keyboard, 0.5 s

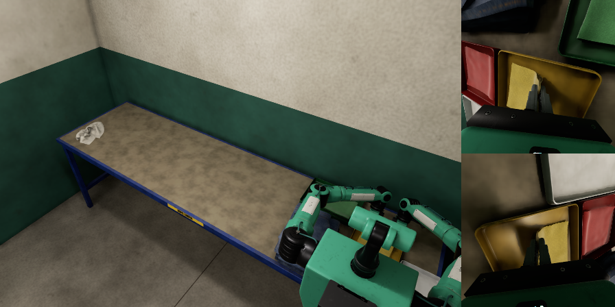R 854 1401 1012, -24 91 -34, -51 -41 -75, 6. L 743 1401 1088, -24 91 -34, 52 42 75, 5. Base. Camera 1470, 0 63 78, 100 0 0

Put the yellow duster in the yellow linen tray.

R> d11 f26 w18 k2 j2 z2 L> d12 f27 w17 k2 j2 x5
